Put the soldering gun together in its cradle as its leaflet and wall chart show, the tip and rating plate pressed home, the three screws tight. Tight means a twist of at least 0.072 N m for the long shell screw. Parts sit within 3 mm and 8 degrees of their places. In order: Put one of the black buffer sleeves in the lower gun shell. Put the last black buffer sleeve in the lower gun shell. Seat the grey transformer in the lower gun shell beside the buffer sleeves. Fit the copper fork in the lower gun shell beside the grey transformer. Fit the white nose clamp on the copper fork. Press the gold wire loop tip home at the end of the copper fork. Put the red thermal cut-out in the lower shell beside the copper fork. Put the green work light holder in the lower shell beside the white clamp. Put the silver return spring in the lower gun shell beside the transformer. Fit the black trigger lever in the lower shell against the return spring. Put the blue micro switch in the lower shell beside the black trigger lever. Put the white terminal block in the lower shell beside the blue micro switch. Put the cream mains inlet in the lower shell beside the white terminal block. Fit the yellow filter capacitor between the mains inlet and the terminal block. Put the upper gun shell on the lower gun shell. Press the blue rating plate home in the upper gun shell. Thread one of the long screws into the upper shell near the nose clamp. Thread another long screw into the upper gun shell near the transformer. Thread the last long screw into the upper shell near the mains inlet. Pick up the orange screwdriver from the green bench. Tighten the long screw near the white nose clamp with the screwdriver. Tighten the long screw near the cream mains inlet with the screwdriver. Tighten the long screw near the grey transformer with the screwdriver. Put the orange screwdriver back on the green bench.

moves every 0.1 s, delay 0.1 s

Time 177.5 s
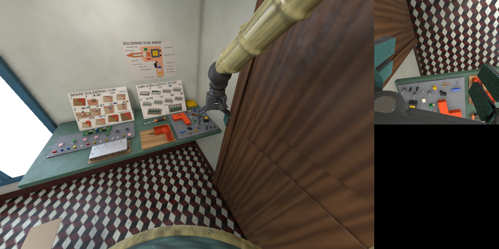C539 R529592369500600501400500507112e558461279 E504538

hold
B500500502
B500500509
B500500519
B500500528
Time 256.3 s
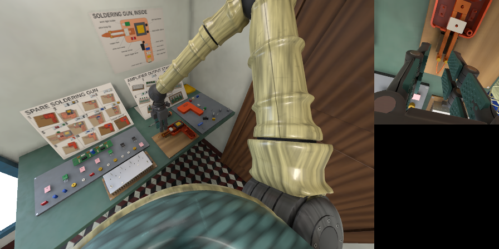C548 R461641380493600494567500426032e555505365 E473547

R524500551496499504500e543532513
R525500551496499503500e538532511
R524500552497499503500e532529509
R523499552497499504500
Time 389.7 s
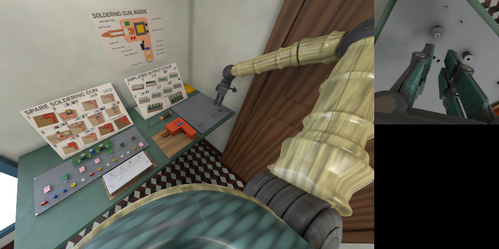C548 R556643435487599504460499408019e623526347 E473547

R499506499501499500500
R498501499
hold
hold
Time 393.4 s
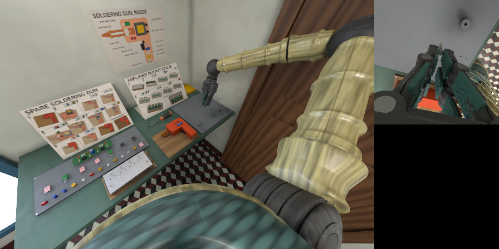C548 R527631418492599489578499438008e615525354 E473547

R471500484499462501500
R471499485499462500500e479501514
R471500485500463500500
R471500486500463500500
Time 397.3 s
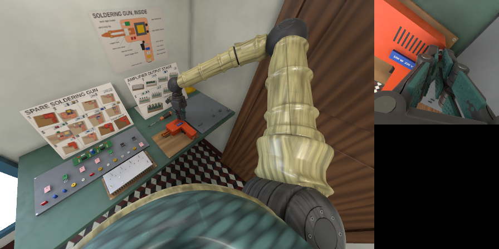C548 R488646400511599493548501588008e581529373 E473547

R497500496500530498500
R495500495500542499500e497495499
R494500495500551500500e499494498
R493500496500554500500e500492497
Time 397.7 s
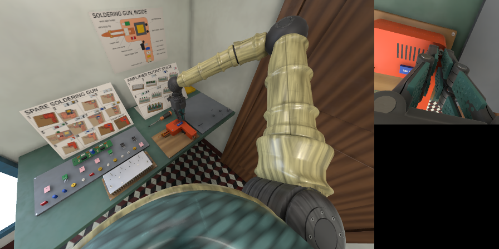C548 R486646398506599487589500545008e580527372 E473547

R493500497500555500500e499490496
R492500499500555500500e497488495
R492500500500555499500e495486495
R493500502500554499500
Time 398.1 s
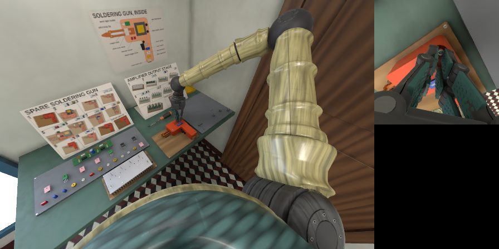C548 R483646398495599487593500464008e579522370 E473547

R494500503500553500500
R495500504501552500500
R496501505500552499500e477472490
R497501505500553499500e471470489
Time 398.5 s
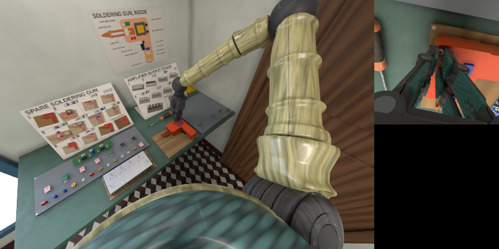C548 R480646401487599494539500408008e571512366 E473547

R499501505500553500500e462466486
R500501505500553500500e452463483
R502501505500554499500e443465480
R503501505500555499500
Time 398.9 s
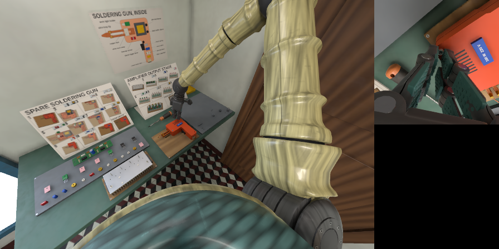C548 R480646404486599506460500408008e553497359 E473547

R505501504500555499500
R506501503500555498500
R507501502500555498500
R507501500500555499500
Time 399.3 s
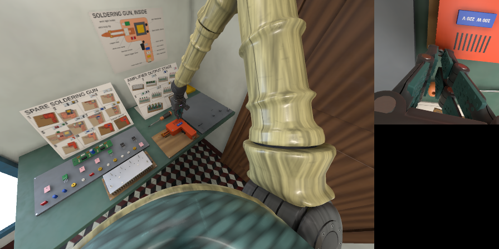C548 R483646406495599513405499468008e525487349 E473547

R508501499500555499500e441495478
R508501497500555498500e445500480
R508501496500555498500
R507501494500555499500
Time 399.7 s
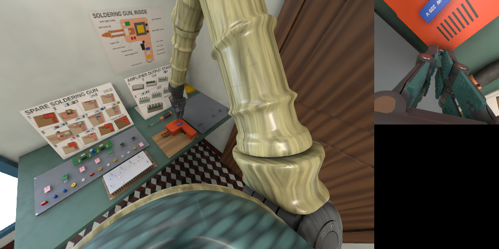C548 R486646406506599512413500549008e503486340 E473547

R506501493500555499500
R505501492500555498500
R504501491500554498500e460513486
R502501491500554499500e465514488
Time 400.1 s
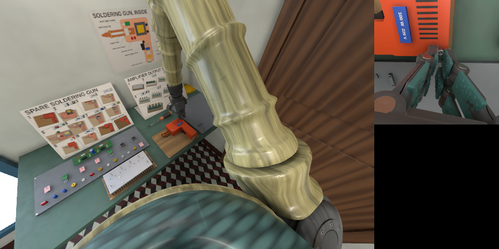C548 R489646403513599503478500598008e486490334 E473547

R501502491500555499500e467515489
R499501492500549498500e475513492
R499501493500539498500e489507498
R499502495500525499500e496503501
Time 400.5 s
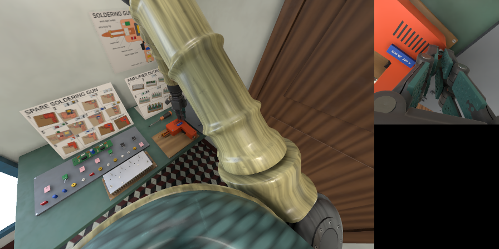C548 R488646400513599493549500587008e477494330 E473547

Re499502501
hold
hold
R501502498499500500514
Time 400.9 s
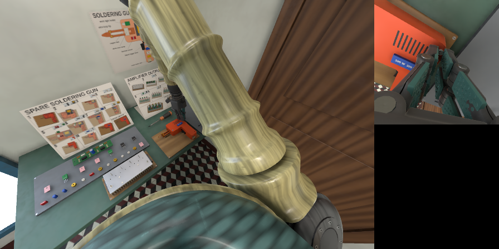C548 R488646400512599493557499582008e477494330 E473547

R501502498499500500508
hold
R500502499
hold
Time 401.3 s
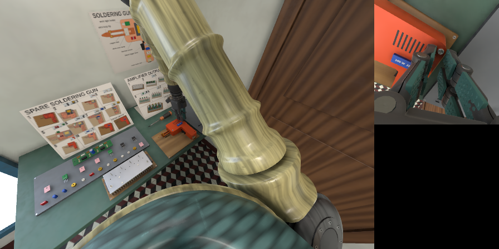C548 R488646400511599492557500582016e478494331 E473547

R501501501500488499500
R502501502500474499500
R502502504499461500500
R502502506499450500500
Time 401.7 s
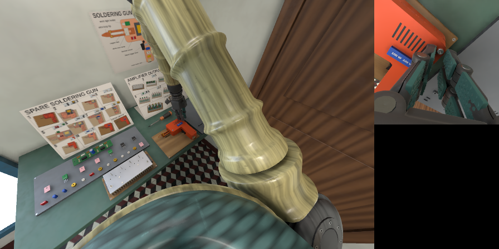C548 R488646402514599497527500596016e481492332 E473547

R501502507499444500500
R498502506499443500500
R497502506500443500500e535491514
R496501506500443500500e539492515
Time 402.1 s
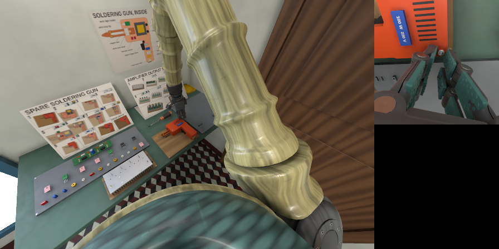C548 R488646405512599508446500584016e495487337 E473547

R494501505500443500500e541494516
R493501504500444500500
R492502502499444500500
R492502499499444500500
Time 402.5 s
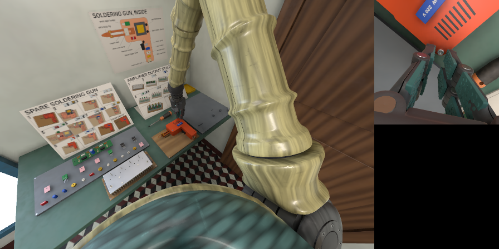C548 R485646407503599514401501516016e513486344 E473547

R492502497500443501500
R493502496500443501500
R494502495499444500500e567519526
R494502494499444500500e569526527
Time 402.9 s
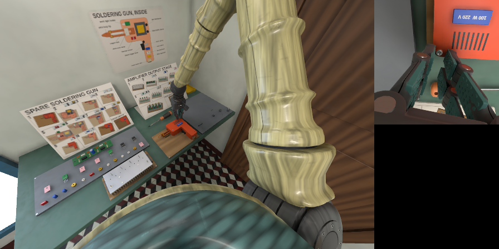C548 R482646405492599511423500437016e539490354 E473547

R495502493500444501500e567532525
R497501492500444501500e563537522
R499501492500445500500e556539520
R501501493500446500500
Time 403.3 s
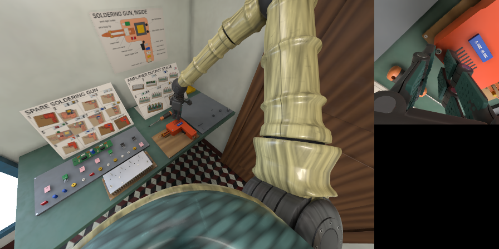C548 R480646402487599501495500400016e565505364 E473547

R502501494500446501500
R503501493499447501500
R504501494499448501500e522531510
R505501495500447500500e517527508
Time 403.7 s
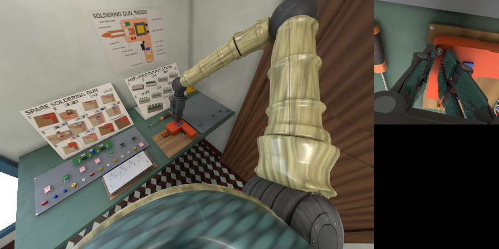C548 R481646399490599490569500427016e578519369 E473547

R506501496500447500500e511522507
R506501498499447500500e507519507
R506501499499447500500
R507500500500446500500
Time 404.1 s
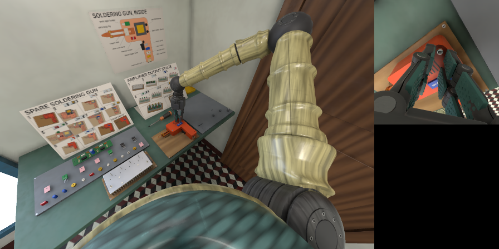C548 R484646398501599486600499500016e581527372 E473547

R507500501500445500500e502510504
R507500502499445500500e502511504
R506501504499449500500e500508503
R504501504500457500500e499505502
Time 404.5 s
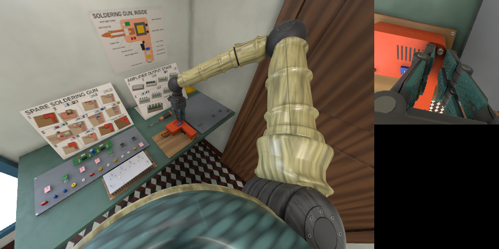C548 R487646399510599490569500573016e581531373 E473547

R502501503500468500484e499503501
R501501501500484499500
R500501499500496499500
hold
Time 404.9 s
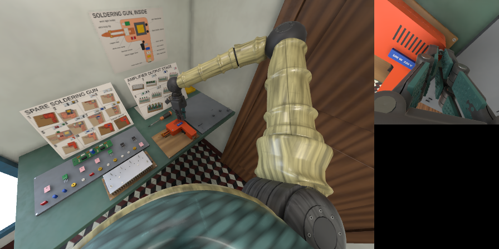C548 R488646400513599494544500590008e581531373 E473547

R500500499500500500500
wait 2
R499500498500515500500
R498501496500531499500e499498500
R496501495500543499500e498498500
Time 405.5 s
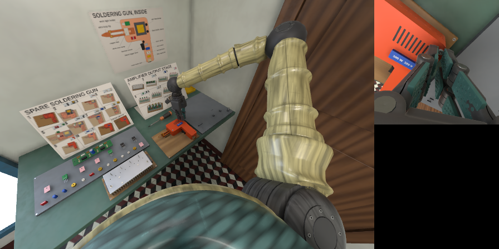C548 R488646400511599492558500582008e581531373 E473547

R494501495500551500500e500495498
R493501495500555500500e500492497
R493501497500555499500e499492497
R493501498500554499500
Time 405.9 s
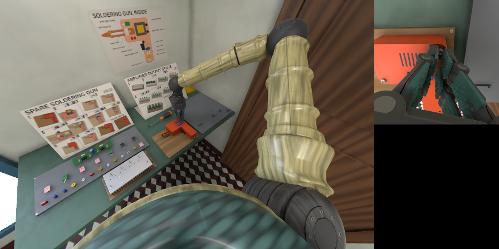C548 R485646398503599486598500519008e581528372 E473547

R493501500500554500500
R493501501500553500500
R494501502500553499500e492482494
R495501503500553499500
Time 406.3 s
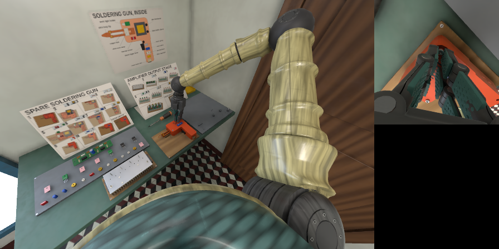C548 R482646399492599489582500443008e579521369 E473547

R496501504500553500500
R497501505500554500500
R498501505499554500500e470469489
R500502506500553500500e463468487
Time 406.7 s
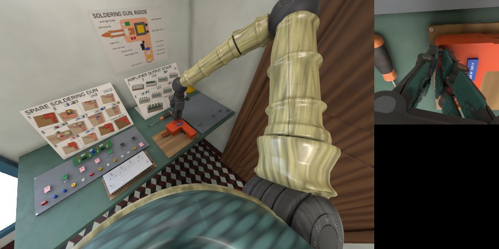C548 R480646402486599498517500401008e569508365 E473547

R502502505500553499500e453465484
R503502505500554499500
R504502504500555499500
R506502503500556499500
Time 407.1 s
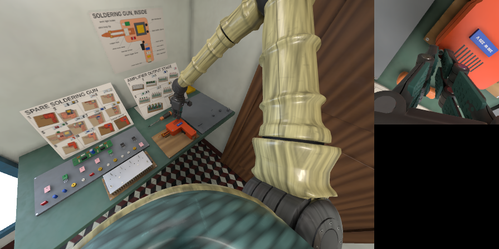C548 R481646405488599508441500419008e547494357 E473547

R507502502500556499500
R508502501500557499500e433484476
R508502499501557499500e437490477
R508502498501556498500
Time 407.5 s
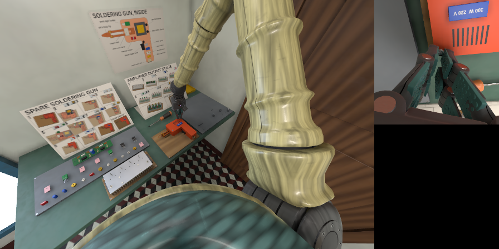C548 R484646407498599513400499490008e521486347 E473547

R508502496500555498500
R507502495500556499500
R507502493500556499500
R506502492500555498500e458508485
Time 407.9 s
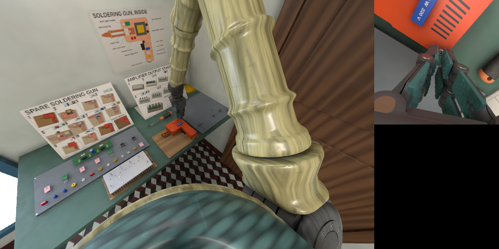C548 R487646405509599510426500568008e501487340 E473547

R504502491500555498500e461510487
R503502491501555498500e462511488
R501502490500555498500
R500502491500551498500
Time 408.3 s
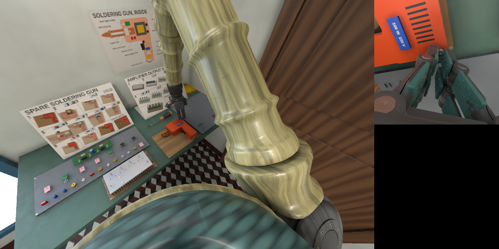C548 R488646402514599500500500600008e487490334 E473547

R499502492500542499500
R500502494500529499500
hold
R501502498499503499500
